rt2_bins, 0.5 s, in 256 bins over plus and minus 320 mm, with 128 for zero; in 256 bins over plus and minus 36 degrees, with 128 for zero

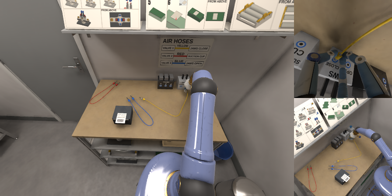R 750 -154 45, 49 0 -87, 0 100 0, 6, tips 0 -23 145, 5 1 146, -4 2 147. Base. Camera 19 154 694, 68 3 -73, 4 -100 0

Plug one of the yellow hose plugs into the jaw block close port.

0 134 128 128 128 127 129 188 128 128 128 128 128 128 128 128 128 128 128 128
